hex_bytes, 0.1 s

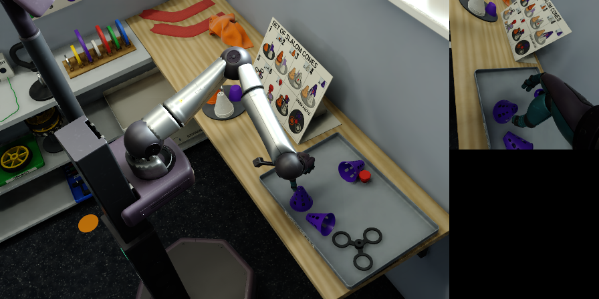R 32 1298 950, 2 100 -1, 30 0 96, 68, tips 15 5 124, 23 89 126, 7 89 126, -10 40 66, -22 40 59. Base. Camera 1434, -12 76 64, 99 16 0

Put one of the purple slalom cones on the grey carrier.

7EE7E884280080080048F800800800800800800800800800800800800800800800800800800
